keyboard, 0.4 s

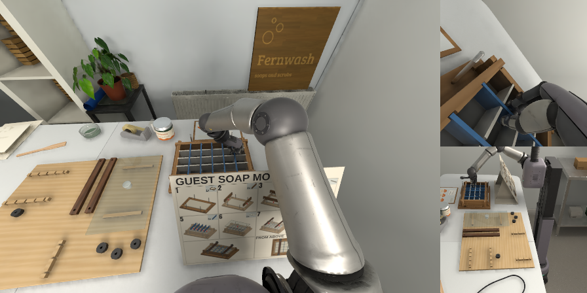R 61 504 404, 3 100 -5, 100 -3 -1, 0, tips 12 34 105, 19 45 105, 5 46 105, -9 37 47. Base. Head -6 49. Camera 565, 0 75 66, 100 0 0

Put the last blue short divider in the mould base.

> d1 f5 k1 e1
